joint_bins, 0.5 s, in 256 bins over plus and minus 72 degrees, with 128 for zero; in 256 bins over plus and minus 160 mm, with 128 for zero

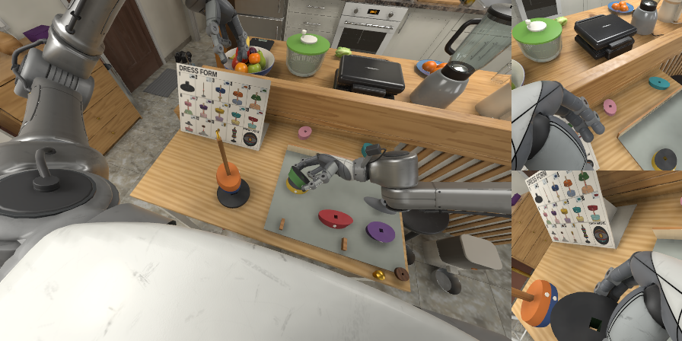R joints 72 66 -110 130 4 1 150, 400 -29 198, -58 72 -38, 80 43 -41, 59, tips 12 9 134, 25 84 135, 7 84 135, -11 44 71. L joints 55 66 -18 115 103 -90 55, 564 228 429, -40 -42 -81, -90 32 28, 51, tips 13 -17 134, 25 -85 136, 6 -84 135, -11 -43 72. Torso joints 813. Base. Camera 121 22 656, 49 16 -86, 31 -95 0

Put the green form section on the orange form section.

115 129 140 125 148 144 134 109 128 128 128 128 128 128 128 128 128 128 128 128 119 114 126 128 136 138 127 126 128 128 128 128 128 128 128 128 128 128 128 128 127 128 128 128
